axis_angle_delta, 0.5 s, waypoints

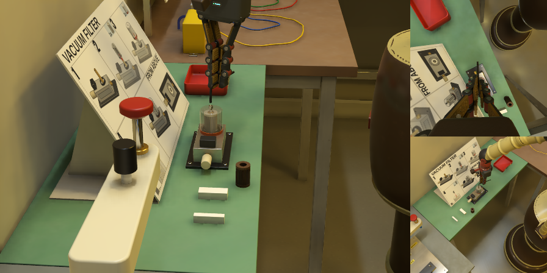R 467 289 136, 4 2 -100, -98 18 -4, 2. Camera 76 1458 616, 31 -84 -44, -94 -33 -1

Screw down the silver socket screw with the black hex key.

position: 2.2 0.4 0.1; rotation: 0.00 0.00 1.00 37.5; gripper: 0.0
